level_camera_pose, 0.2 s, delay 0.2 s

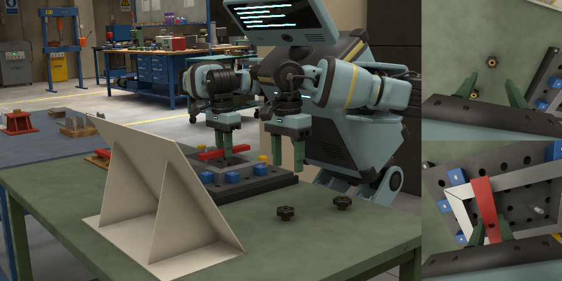R 23 367 1452, 0 100 0, -57 0 82, 28. L 166 328 1161, 0 100 0, -57 0 82, 62. Base. Camera 465, -1 22 98, 100 5 0
R506592613500600500443500582028 L541582540500600500443500582062 B500500500

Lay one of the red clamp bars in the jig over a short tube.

R506592613500600500443500582000
